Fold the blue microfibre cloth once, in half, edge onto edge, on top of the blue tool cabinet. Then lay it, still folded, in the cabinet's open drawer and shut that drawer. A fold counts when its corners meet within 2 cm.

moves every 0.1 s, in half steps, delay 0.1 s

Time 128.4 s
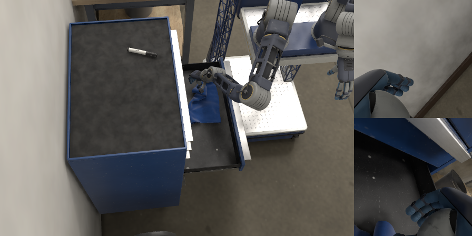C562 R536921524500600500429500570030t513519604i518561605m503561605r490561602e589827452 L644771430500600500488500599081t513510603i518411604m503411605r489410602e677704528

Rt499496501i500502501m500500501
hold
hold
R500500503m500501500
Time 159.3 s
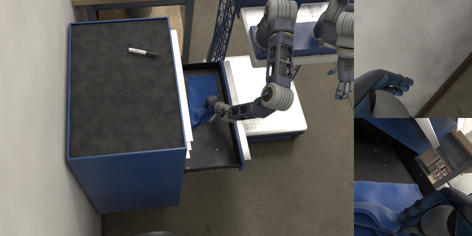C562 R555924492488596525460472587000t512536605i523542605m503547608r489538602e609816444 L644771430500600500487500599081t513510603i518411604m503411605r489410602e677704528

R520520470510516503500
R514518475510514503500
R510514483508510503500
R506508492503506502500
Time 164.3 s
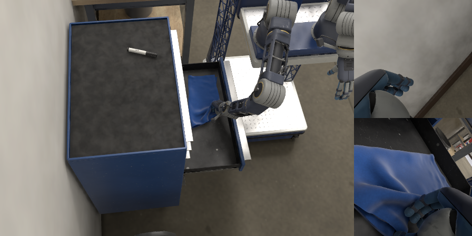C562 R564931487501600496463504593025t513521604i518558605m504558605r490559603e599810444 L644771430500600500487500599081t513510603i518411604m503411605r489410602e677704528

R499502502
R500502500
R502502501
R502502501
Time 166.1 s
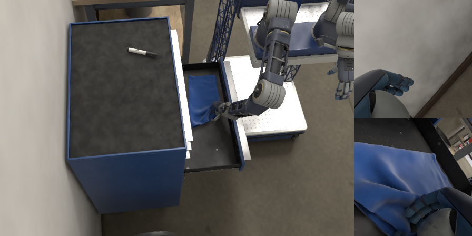C562 R564933487501600497463503593024t513521604i518558605m503558605r490559603e599811444 L644771430500600500488500599081t513510603i518411604m503411605r489410602e677704528

hold
Ri500496500m500495500r500494500
R500502500t500504500i500496500m500495500r500494500
Rt500504500i500496500m500495500r500494500
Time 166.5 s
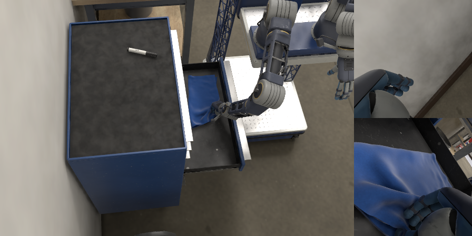C562 R564933487501600497463503593015t513526604i518554605m503553605r489552603e599811444 L644771430500600500487500599081t513510603i518411604m503411605r489410602e677704528

Rt500504500i500495500m500495500r500494499
R500502500t500504500i500495500m500495500r500494499
Rt500504500i500495500m500495500r500494500
Rt500505500i500495500m500494500r500495500
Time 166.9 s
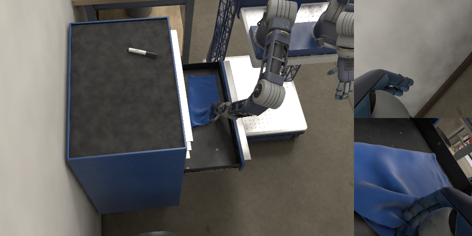C562 R564933487501600497464503593005t513530605i518549606m503546606r489544602e599811444 L644771430500600500488500599081t513510603i518411604m503411605r489410602e677704528

Rt500506500i500494500m500494500r500495500
Rt500507499i500493499m500494499r500496500
Rt500507499i500497499
Rt502513496i499492497m501495497
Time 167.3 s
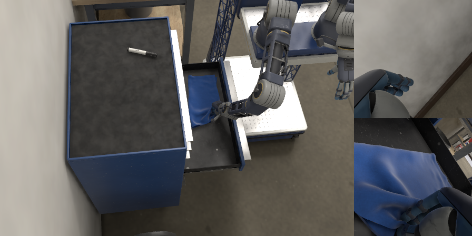C562 R564933487501600497464503593001t511531606i518546606m502543607r489538602e599811444 L644771430500600500488500599081t513510603i518411604m503411605r489410602e677704528

Rt503521492i498488495m501493496
R497496498500500500500t504527488i498485494m502491495
R490486493503500500500
R485484486506500502500
R484490481506500502500
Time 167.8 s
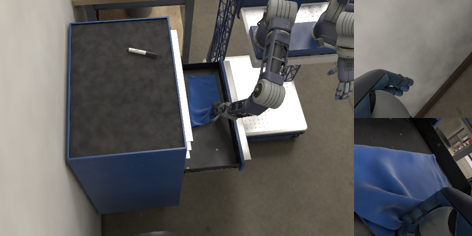C562 R563931486501600498464503593000t511532605i515544605m505543606r489538602e599810444 L644771430500600500488500599081t513510603i518411604m503411605r489410602e677704528

R484498481506500502500m499490495
R483502482506500502500
R490502487
R496500495
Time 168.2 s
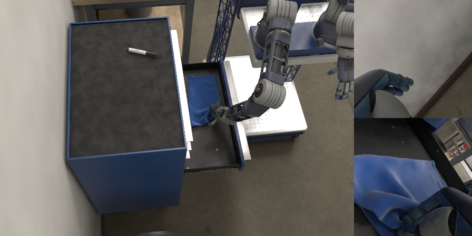C562 R559931482499600503463497593000t511532605i514544606m504543607r489538602e599810444 L644771430500600500488500599081t513510603i518411604m503411605r489410602e677704528

hold
hold
R500500503497500500500
R500502503488500496500
R499504504477500490500
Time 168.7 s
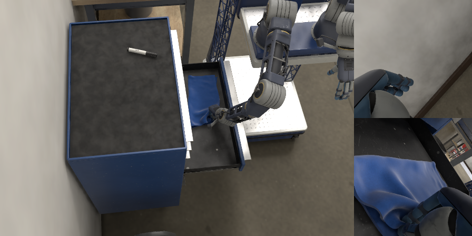C562 R559931482499600501463499593000t511532605i514544606m504543607r489538602e598810444 L644771430500600500488500599081t513510603i518411604m503411605r489410602e677704528

R498504506473500490500
R499504504476500492500
R500502503486500495500
R500500500
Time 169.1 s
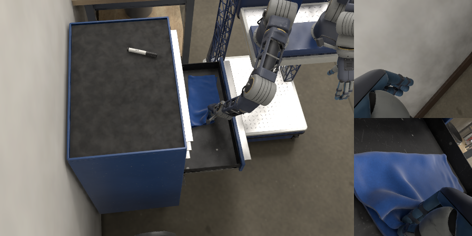C562 R559932482506599485464516592000t511532605i514544606m504543607r489538602e588806446 L644771430500600500487500599081t513510603i518411604m503411605r489410602e677704528

hold
hold
hold
R501500498t504525489m500491495r500501500
R503498492t503513495i503495498m499499498r499508501
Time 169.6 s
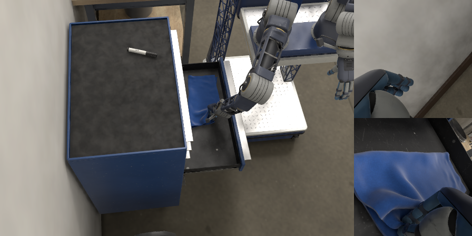C562 R559932482507598484464518592000t511532605i514544605m504543606r489538602e586805447 L644771430500600500488500599081t513510603i518411604m503411605r489410602e677704528

R506496485t501496498i503509500m499509499r498520502
R506496485t501486499i502515500m499517499r499518500
R506498489t500484499i501517499m500517499r501512499
R504498495i501515499r502508498
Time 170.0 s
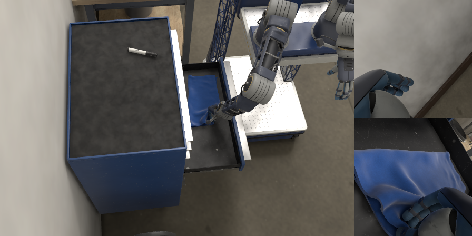C562 R560931479507598484464518592023t513521604i517556605m504558605r488557603e588804446 L644771430500600500488500599081t513510603i518411604m503411605r489410602e677704528

R501498498t500495500i500511499m500504500
Rt500499500
Ri500504500r500501500
Ri500502500
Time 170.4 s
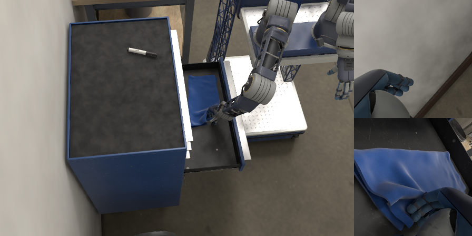C562 R560931478507598484464518592035t513517604i518566604m504562605r490562602e589804446 L644771430500600500487500599081t513510603i518411604m503411605r489410602e677704528

Ri500500501
R500498503502500501500i500499501
R498494503506500502500i500498501
R498492503511500506500i500498501
R495494504517500508500i500498501
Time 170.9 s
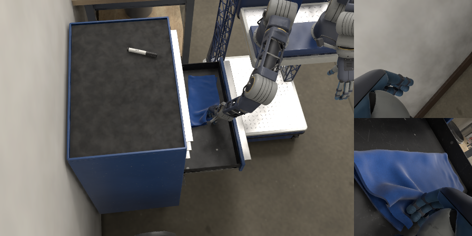C562 R560931479505599487464514592034t513517604i518564605m504562605r490562602e590804445 L644771430500600500487500599081t513510603i518411604m503411605r489410602e677704528

R492498504520500507500i500498500
R490500503515500506500i500498500
R495500504509500504500
R498500503
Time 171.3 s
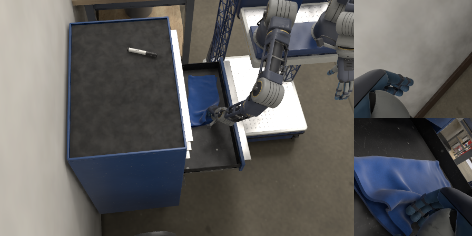C562 R558930479500600498463502593033t513517604i517562606m504562605r490562602e597808444 L644771430500600500488500599081t513510603i518411604m503411605r489410602e677704528

R499500502502500501500
hold
R502498501
hold
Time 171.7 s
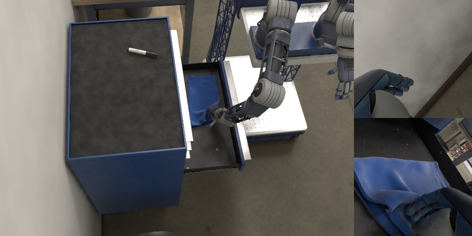C562 R558931480499600500463500593033t513517604i517562606m504562605r490562602e598809444 L644771430500600500487500599081t513510603i518411604m503411605r489410602e677704528

hold
R500502500
R500504500
R500504503
R500502503
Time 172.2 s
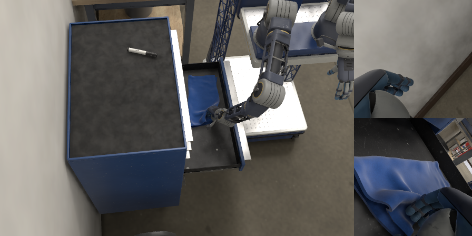C562 R558931480499600500463500593033t513517604i517562606m504562605r490562602e598810444 L644771430500600500488500599081t513510603i518411604m503411605r489410602e677704528

R500504500
R500504500
R499504502
Ri500500499
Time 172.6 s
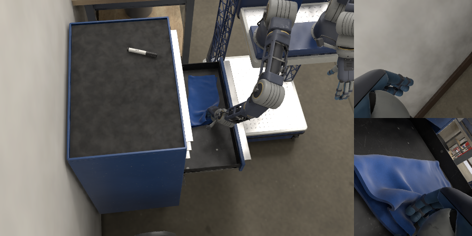C562 R558932480499600500463500593032t513517604i517562606m504561605r490562602e598811444 L644771430500600500488500599081t513510603i518411604m503411605r489410602e677704528

R500502500
hold
R502502501r500499500
Rt500506500i500497500m500498500r500495500
Rt501513498i500493499m500496499
Rt501517496i500491499m500495499r500496500
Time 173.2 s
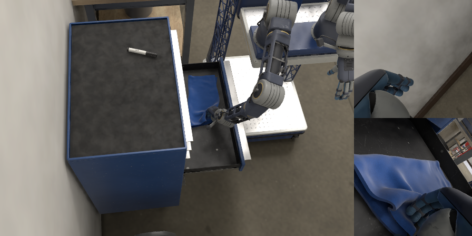C562 R558933480499600500464500593028t513519604i517560605m504560605r490559602e598811444 L644771430500600500488500599081t513510603i518411604m503411605r489410602e677704528

Rt501510497i500494499r500496500
Rt501511497i500492499m500495500r500496500
R500502500t501509497i500492498m500495499r500496500
Rt501509497i500492498m500495499r500497500
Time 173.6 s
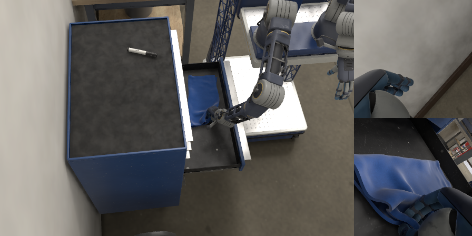C562 R558933480499600500464500593009t514532601i517553604m504555604r490555602e598811444 L644771430500600500488500599081t513510603i518411604m503411605r489410602e677704528

R500504500t501509497i500492498m500496499r500497500
Rm500496500r500497500
Rt501510497i499492498m500496500r500497500
Rm500496499
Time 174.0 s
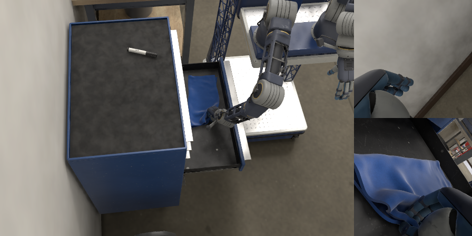C562 R558933480499600500464500593004t514534601i518551604m504551604r490550602e598812444 L644771430500600500487500599081t513510603i518411604m503411605r489410602e677704528

Rt501511496i500491498m500495499r500498500
Rt501512495r500498500
Ri500490497m500495499r500498500
Rm500495499r500498500
Rt501513495
Ri499490496m500495498
Rr500499500
Rt501514494m501494498
R502502501r500499500
hold
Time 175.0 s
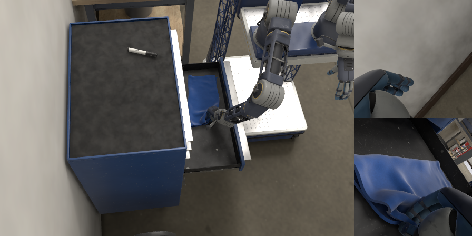C562 R558933480499600500464500593002t514534602i517550604m504549604r490545602e598811444 L644771430500600500488500599081t513510603i518411604m503411605r489410602e677704528

Ri500489496m500495498
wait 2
R504490495501504498500
R503476490503508500500
R503468480504510501500r500499500
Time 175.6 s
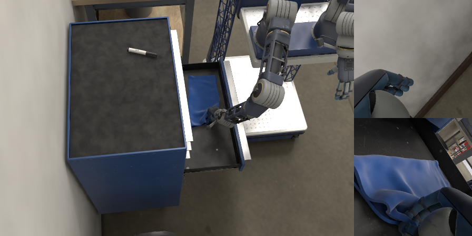C562 R558931479500600501465499594001t514535602i517549604m503547604r490545602e598810444 L644771430500600500488500599081t513510603i518411604m503411605r489410602e677704528

R503466472504512501500m500496499
R503472460504514501500
R500480453506514502500
R497486453504512501500t501514494
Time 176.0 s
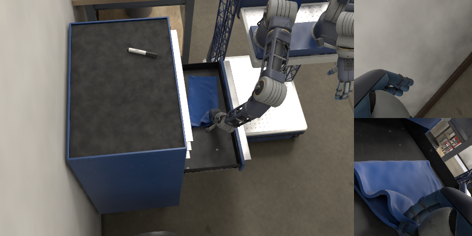C562 R558925471499600505475495597000t514535602i517549604m503546604r490544602e599805443 L644771430500600500488500599081t513510603i518411604m503411605r489410602e677704528

R498488463504510501500i500489496
R497492480503506500500
hold
hold
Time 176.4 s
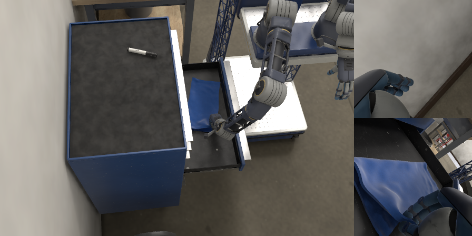C562 R558923465499600507480493598000t515535602i518549605m503546604r490544602e599805443 L644771430500600500488500599081t513510603i518411604m503411605r489410602e677704528

Rt500514494
hold
R502498501m500496498r500499500
R502504501500502500500
R499520502497506500500i499488496
R495534504497510500500m501496498
R493534510497510500500t500515494
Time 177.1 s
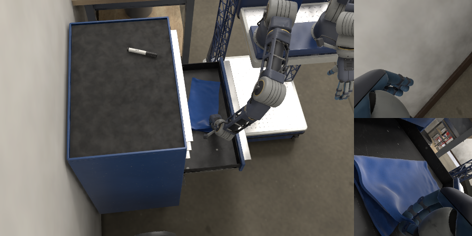C562 R558925465499600506482494598000t515535602i518549605m503546604r490543602e598806444 L644771430500600500488500599081t513510603i518411604m503411605r489410602e677704528

R494524515m501496498
R497510510498502499500
Rt500516493i498488495m500495498r500499500
hold
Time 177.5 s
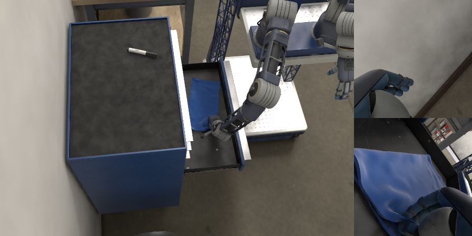C562 R557931467500600505486495599000t515535603i519549605m504546604r490543602e594811445 L644771430500600500487500599081t513510603i518411604m503411605r489410602e677704528

hold
Ri500487495
hold
R500502503
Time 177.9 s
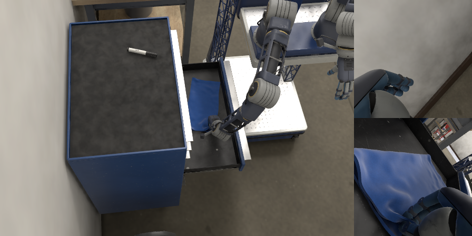C562 R557931467500600505486495599000t514535603i518549605m503546604r490542602e594811445 L644771430500600500488500599081t513510603i518411604m503411605r489410602e677704528

R500506503
R499506502
R500504500
R502504501
